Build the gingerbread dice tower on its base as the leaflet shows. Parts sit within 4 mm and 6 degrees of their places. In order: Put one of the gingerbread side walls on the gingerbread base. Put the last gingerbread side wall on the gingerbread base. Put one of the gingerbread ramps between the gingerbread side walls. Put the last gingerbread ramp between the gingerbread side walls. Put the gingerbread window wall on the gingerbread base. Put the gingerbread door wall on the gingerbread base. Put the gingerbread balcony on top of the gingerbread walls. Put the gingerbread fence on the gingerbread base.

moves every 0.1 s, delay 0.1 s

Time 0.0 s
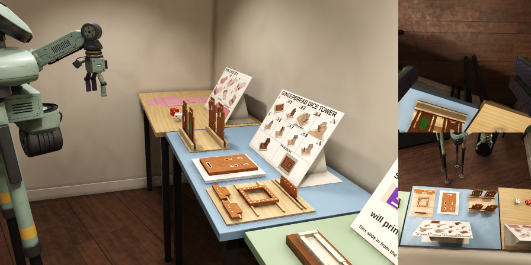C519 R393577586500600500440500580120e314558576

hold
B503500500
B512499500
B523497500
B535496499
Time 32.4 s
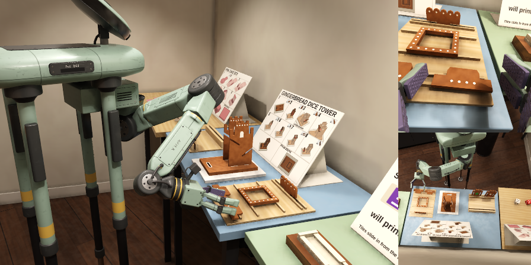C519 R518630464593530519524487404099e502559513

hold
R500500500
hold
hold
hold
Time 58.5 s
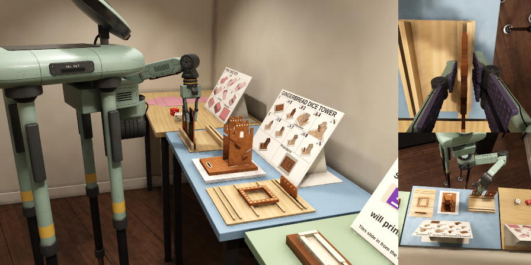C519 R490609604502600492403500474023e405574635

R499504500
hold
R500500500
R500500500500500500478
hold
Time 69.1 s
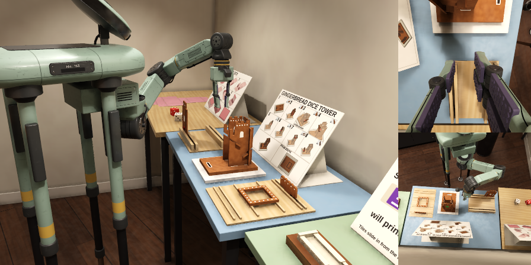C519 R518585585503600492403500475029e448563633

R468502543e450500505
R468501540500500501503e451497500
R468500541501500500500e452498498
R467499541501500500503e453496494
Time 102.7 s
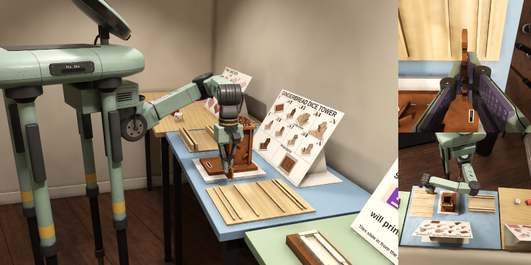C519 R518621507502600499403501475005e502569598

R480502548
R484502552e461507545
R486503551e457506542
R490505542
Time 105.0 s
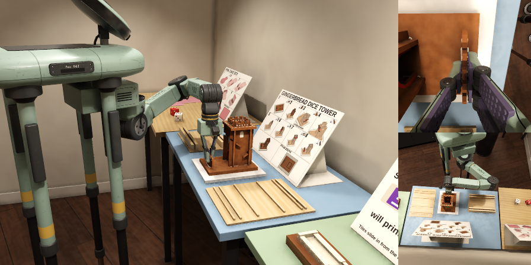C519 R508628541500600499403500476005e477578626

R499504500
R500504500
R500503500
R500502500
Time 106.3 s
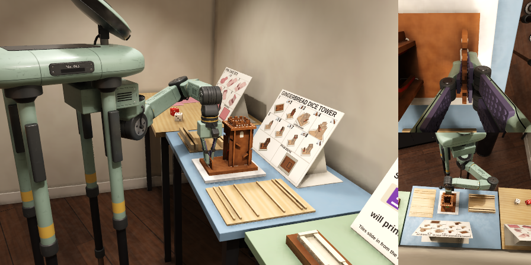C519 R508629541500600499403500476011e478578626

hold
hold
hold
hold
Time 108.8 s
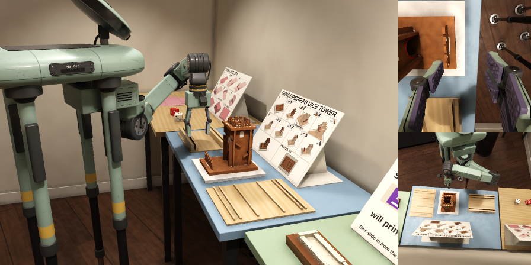C519 R497600538501600499403501476060e474563622

done
